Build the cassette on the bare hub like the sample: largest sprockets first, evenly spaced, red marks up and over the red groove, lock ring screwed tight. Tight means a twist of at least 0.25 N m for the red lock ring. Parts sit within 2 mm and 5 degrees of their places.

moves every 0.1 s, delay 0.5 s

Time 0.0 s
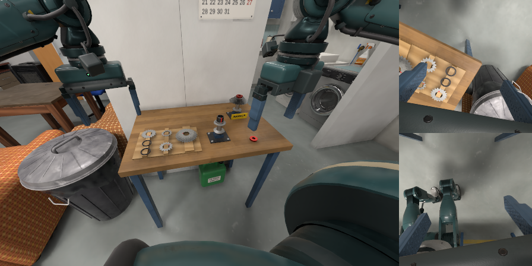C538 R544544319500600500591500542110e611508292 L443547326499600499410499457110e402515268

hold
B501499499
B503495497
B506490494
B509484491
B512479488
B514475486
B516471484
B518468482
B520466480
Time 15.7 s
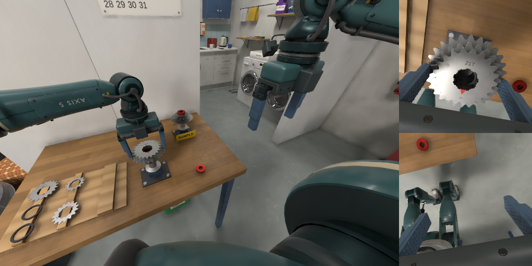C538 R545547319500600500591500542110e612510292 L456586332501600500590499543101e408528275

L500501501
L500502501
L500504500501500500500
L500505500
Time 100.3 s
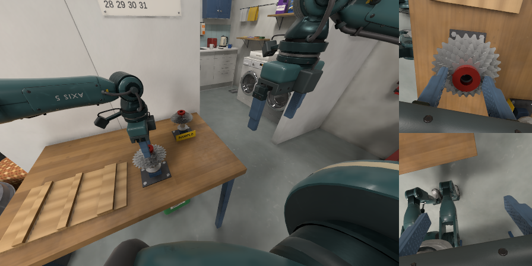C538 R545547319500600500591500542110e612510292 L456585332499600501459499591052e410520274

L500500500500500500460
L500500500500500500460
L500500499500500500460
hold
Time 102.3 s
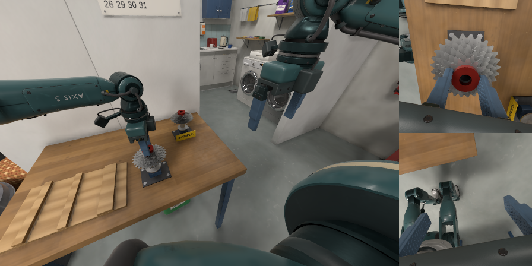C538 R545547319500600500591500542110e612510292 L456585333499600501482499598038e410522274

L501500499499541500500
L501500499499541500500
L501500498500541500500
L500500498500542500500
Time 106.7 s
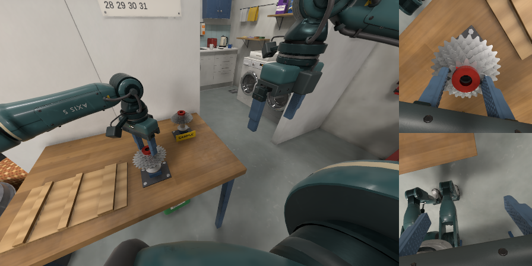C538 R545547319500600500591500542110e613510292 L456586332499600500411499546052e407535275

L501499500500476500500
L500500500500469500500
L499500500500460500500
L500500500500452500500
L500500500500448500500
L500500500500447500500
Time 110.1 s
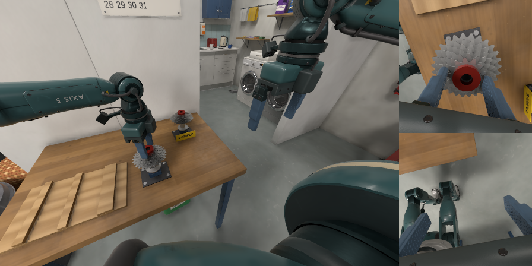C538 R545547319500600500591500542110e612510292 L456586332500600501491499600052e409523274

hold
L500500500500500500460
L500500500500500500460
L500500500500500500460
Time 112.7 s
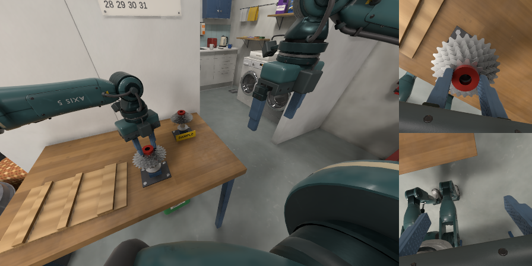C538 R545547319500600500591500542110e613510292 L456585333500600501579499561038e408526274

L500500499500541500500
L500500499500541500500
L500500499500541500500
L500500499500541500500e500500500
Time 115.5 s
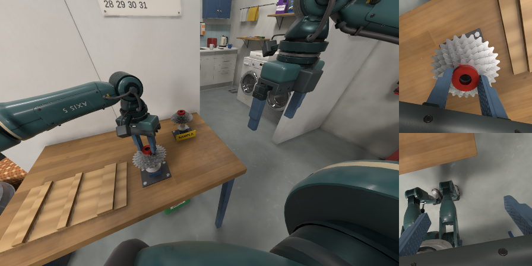C538 R545546319500600500591500542110e612510292 L456585332499600500403499523038e408535275

hold
hold
L501500500500500500514
hold
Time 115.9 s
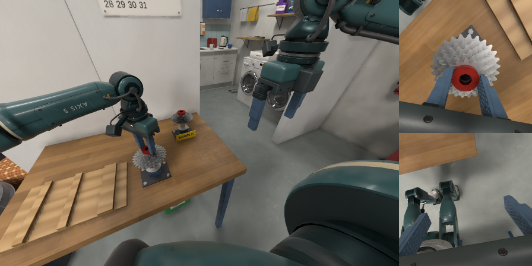C538 R545546319500600500591500542110e613510292 L456585332499600500411499546038e408536276

hold
hold
hold
hold
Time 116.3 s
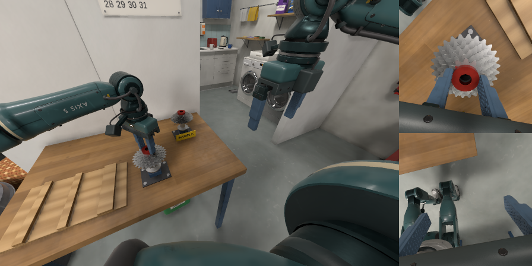C538 R545546319500600500591500542110e613510292 L456585332499600500412499547043e408536276

L499500501500492500500
L499501501500484500500e499497499
L500500500501476500500
L500500499500469500500
L499500500500460500500
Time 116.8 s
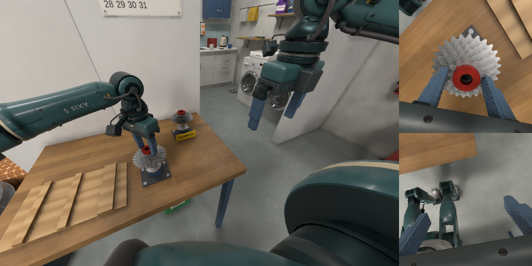C538 R545546319500600500591500542110e612510292 L456585332499600500412499547052e408536276

L500500500500452500500
L500500500500448500500
L500500500500447500500
L500499500500447500500
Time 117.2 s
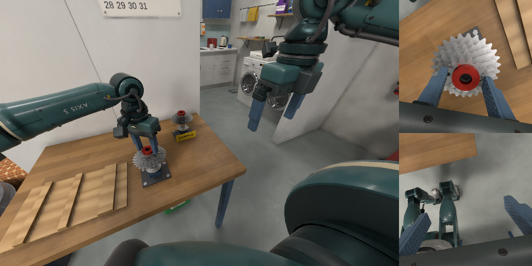C538 R545547319500600500591500542110e613510292 L456586332499600500403499522052e407535275

L501499500500447500500
L500500500500447500500e500495499
L500500500500447500500
L500500500500447500500
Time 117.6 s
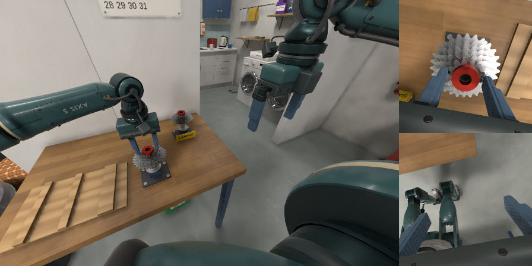C538 R545547319500600500591500542110e613510292 L456586332499600499416499446052e407535275

L500500500500447500500
L500500500501447500500
L499500500501447500500
L499500500500447500500
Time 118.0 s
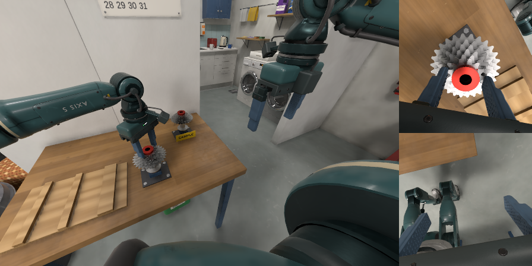C538 R545547319500600500591500542110e613510292 L456586332500600499468499405052e408533275

L500500500500447500500e501493499
L500500500500447500500
L500500499500447500500
L500500500500447500500
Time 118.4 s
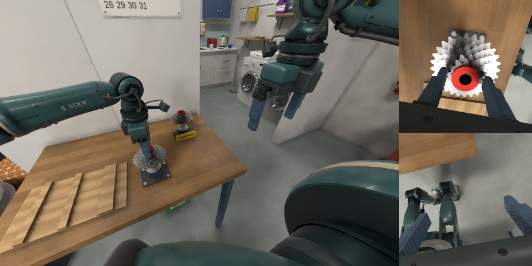C538 R545547319500600500591500542110e613510292 L456586332501600500551500414052e407531275

L500500500500447500500
L500500500500448500500
L500500500500448500500
L500500500500447500500
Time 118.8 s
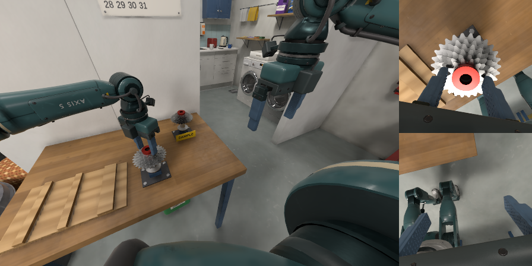C538 R545547319500600500591500542110e612510292 L456586332501600500597499475052e408529275

L501500500500447500500
L501500500500447500500
L500500500500447500500e502490498
L500500500500447500500
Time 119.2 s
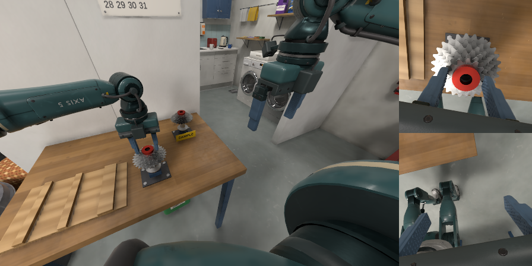C538 R545547319500600500591500542110e612510292 L456586333501600501591499540052e408528274

L500499500500449500500
L500499500500455500500
L499500500500463500500
L500500500500472500500
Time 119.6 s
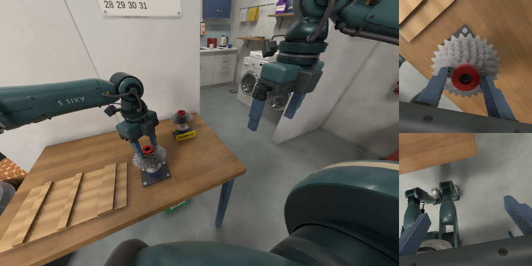C538 R545547319500600500591500542110e612510292 L456586333500600501528499596052e409525274

L500500500500480500500
L499500501500489500500
hold
L500500500
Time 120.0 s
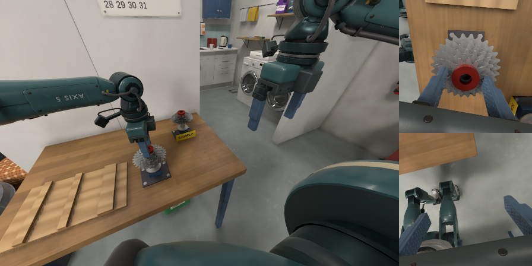C538 R545547319500600500591500542110e612510292 L456585333499600501463499593052e410522274

hold
hold
hold
L500500500500500500495
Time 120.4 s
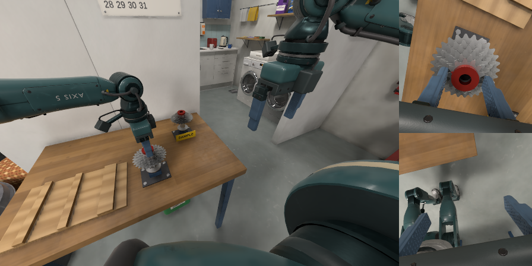C538 R545547319500600500591500542110e612510292 L456585333499600501446499584052e410521274

hold
hold
L500500500500500500495
hold
L500500500500500500495
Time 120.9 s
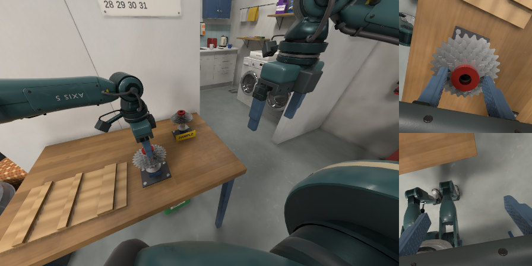C538 R545547319500600500591500542110e612510292 L456585333499600501447499585052e410521274

hold
L500500500500500500495
hold
hold
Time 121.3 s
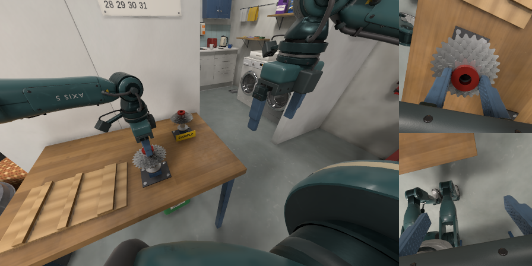C538 R545547319500600500591500542110e612510292 L456585333499600501446499584042e410521274

hold
L500500500500500500505
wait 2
L500500500500507500500
L500500500500516500500
L500500500500525500500
L500500500500530500500
L500500500500532500500
L500500500500533500500
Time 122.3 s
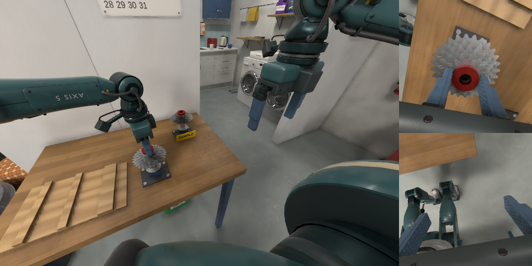C538 R545547319500600500591500542110e612510292 L456586333499600501447499585038e410521274

L500500500500533500500
L500500500500533500500
L500500500500532500500
L499500500500532500500
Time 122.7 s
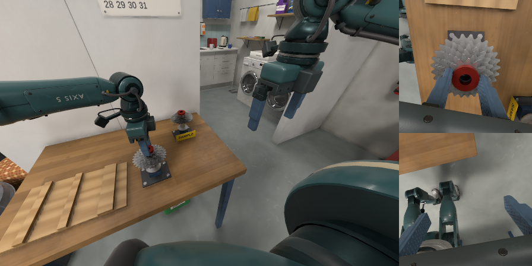C538 R545547319500600500591500542110e612510292 L456586333499600501488499599038e409523274

L500500500500533500500
L500500500500533500500
L500500500500532500500
L500500500500532500500
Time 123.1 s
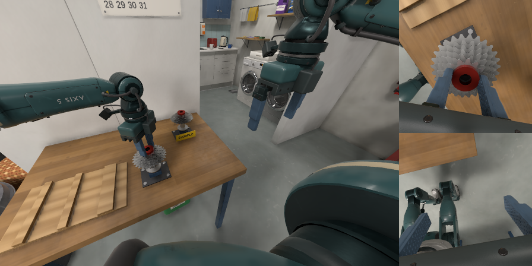C538 R545547319500600500591500542110e612510292 L456586333500600501535499594038e409525274

L500500500500533500500
L500500500500533500500
L500500500500533500500
L499500500500532500500
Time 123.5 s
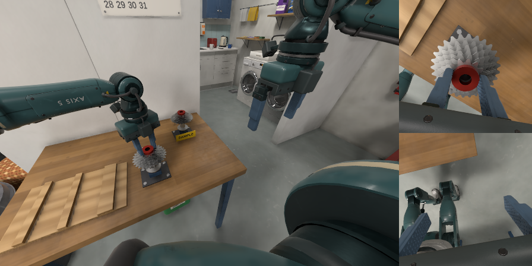C538 R545547319500600500591500542110e613510292 L456586333500600501570499571038e409526274

L500500500500532500500
L500500500500533500500
L500500500500533500500
L499500500500533500500
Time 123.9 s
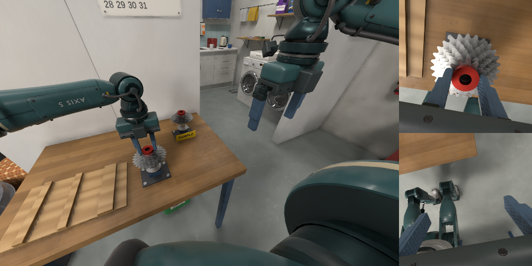C538 R545547319500600500591500542110e612510292 L456586333501600501595499531038e408528275

L499500500500532500500
L499500500500532500500
L499500500500533500500
L499500500500533500500
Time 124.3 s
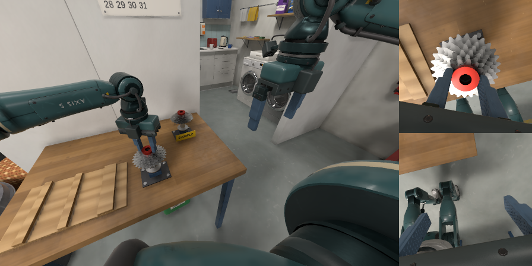C538 R545547319500600500591500542110e612510292 L456586333501600500598499478038e408529275

L499500500500533500500
L499500500500532500500
L499500500500532500500
L499500500500533500500
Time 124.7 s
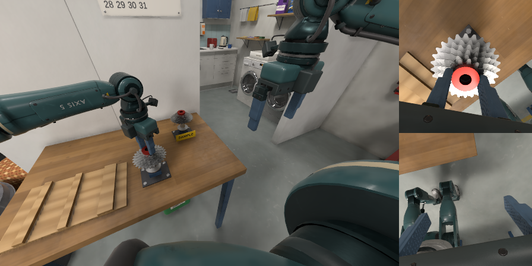C538 R545547319500600500591500542110e612510292 L456586333501600500581499441038e408530275

L499500500500533500500
L499500500500532500500
L499500500500532500500
L499500500500533500500
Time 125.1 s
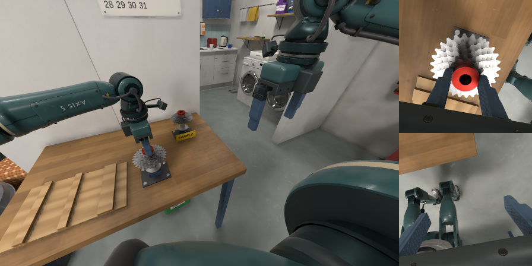C538 R545547319500600500591500542110e612510292 L456586332501600499539499408038e407532275

L499500500500533500500e500499500
L499500500500533500500
L499500500500533500500
L499500500500532500500
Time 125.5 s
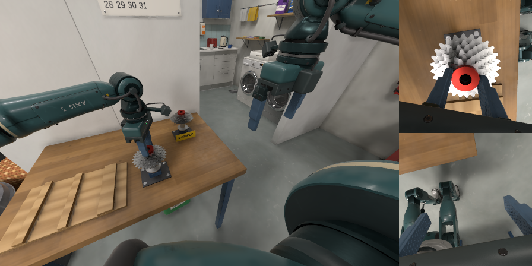C538 R545547319500600500591500542110e612510292 L456586332500600499493499400038e407533275

L499500500500532500500
L499500500500533500500
L499500500500533500500
L499500500501532500500
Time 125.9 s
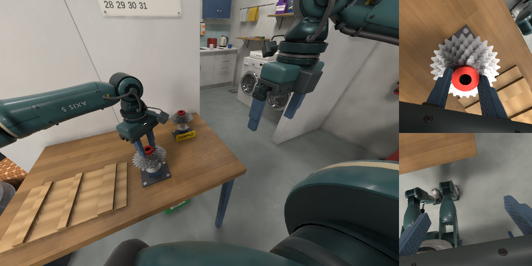C538 R545547319500600500591500542110e612510292 L456586332500600499447499415038e407533275

L499500500501532500500
L500500500500533500500
L500500500500533500500
L500500501500533500500
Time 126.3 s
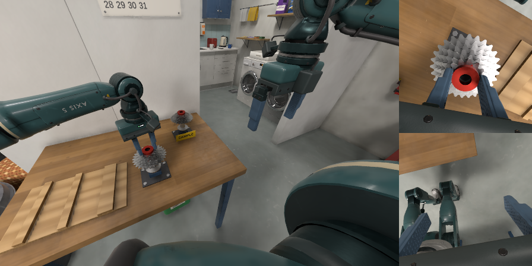C538 R545547319500600500591500542110e612510292 L456586332499600499414499449038e407534275

L500500501500533500500
L500500501500532500500
L500500501500527500500
L500500501500520500500
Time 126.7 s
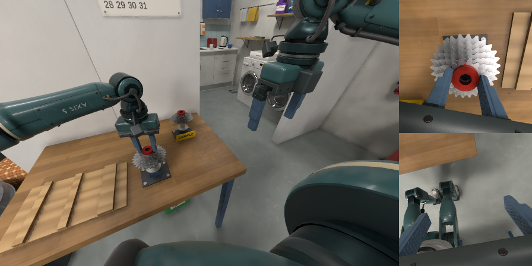C538 R545547319500600500591500542110e612510292 L456586332499600500400499494038e407535275

L500500501500511500500
hold
hold
L500500501500500500514
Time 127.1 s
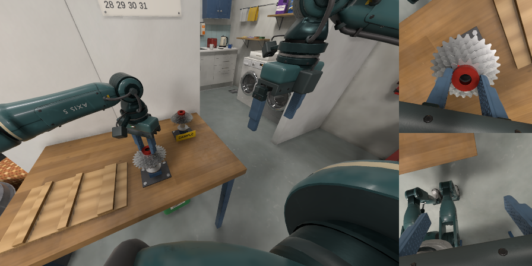C538 R545547319500600500591500542110e613510292 L456586332499600500407499538038e407536276

hold
hold
hold
hold
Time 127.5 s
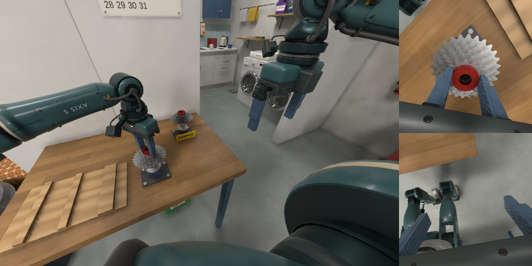C538 R545547319500600500591500542110e612510292 L456586332499600500412499547038e407536276

hold
L500500500500492500500
L500500499500484500500
L500500500500476500500
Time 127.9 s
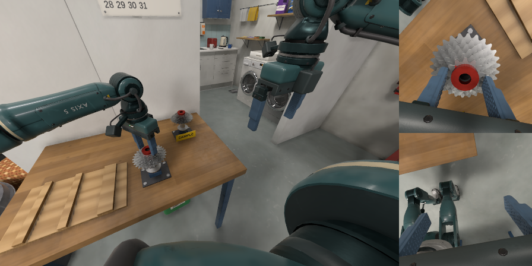C538 R545547319500600500591500542110e613510292 L456586333499600500412499547052e407536275

L500500500500469500500
L500500500500459500500
L500500500500452500500
L500500500500448500500e500494499
L500500500500447500500
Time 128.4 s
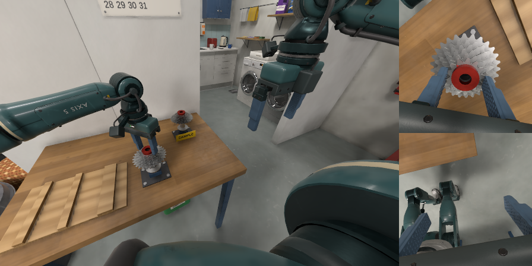C538 R545547319500600500591500542110e612510292 L456586332499600500404499528052e407536275

L500500500500447500500
L500500500500447500500
L500500500500447500500
L501500500500447500500
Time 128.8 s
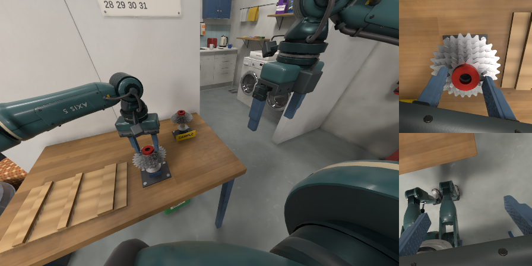C538 R545547319500600500591500542110e612510292 L456586332499600499407499463052e407534275

L500500500500448500500
L500500500500448500500
L500500500500447500500
L500500500501447500500
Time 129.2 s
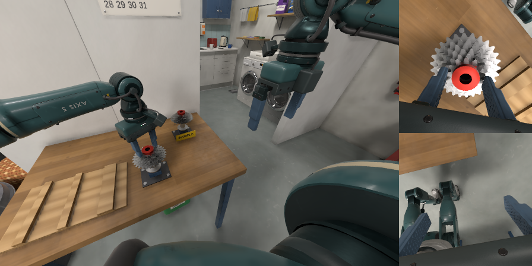C538 R545547319500600500591500542110e612510292 L456586332500600499460499409052e408533275

L500500500501447500500
L500500500500447500500
L500500499499447500500e501493499
L500500500500447500500
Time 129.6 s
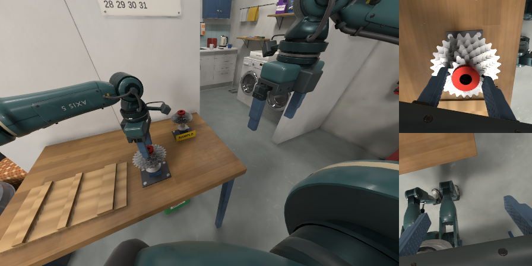C538 R545547319500600500591500542110e612510292 L456586332500600499525499403052e408532275

L500499500500448500500
L500500500500448500500
L500500500500447500500
L500500500500447500500
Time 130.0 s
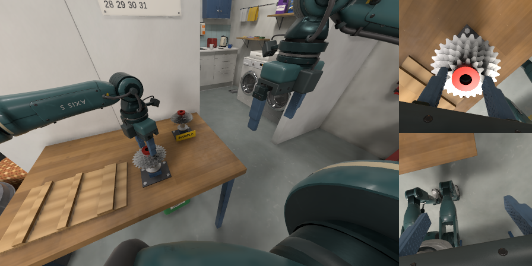C538 R545547319500600500591500542110e612510292 L456586333501600500586499448052e408531275

L500500500500447500500
L500500500500447500500
L500500500500447500500
L500500500500447500500
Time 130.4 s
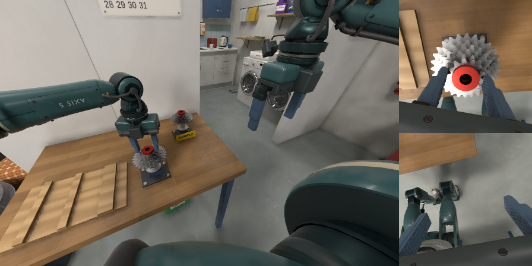C538 R545547319500600500591500542110e612510292 L456586333501600500595499531052e408528275

L500500500500447500500
L500499500500449500500e503490499
L500500500500454500500
L500500500500463500500
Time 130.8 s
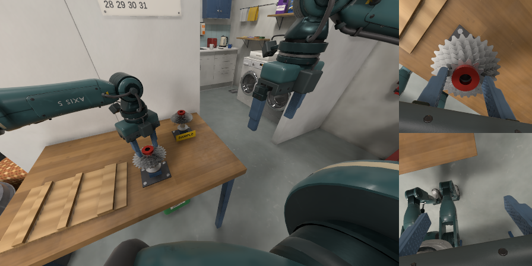C538 R545547319500600500591500542110e612510292 L456586333500600501546499589052e409526274

L500500500500472500500
L500500500500480500500
L500500500500489500500
hold
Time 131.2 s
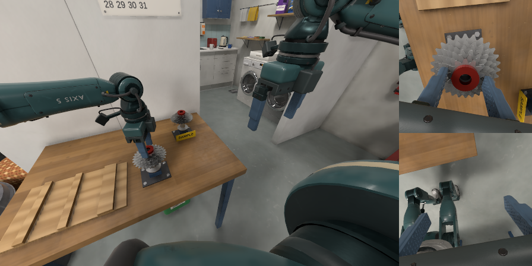C538 R545547319500600500591500542110e613510292 L456586333500600501483499598052e409524274

hold
L500500500500500500460
L500500500500500500460
L500500500500500500460
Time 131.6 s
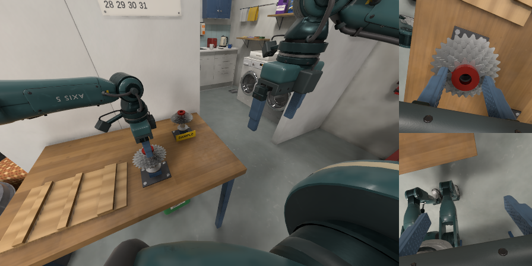C538 R545547319500600500591500542110e612510292 L456586333499600501447499585052e410521274

L500500500500500500460
hold
hold
hold
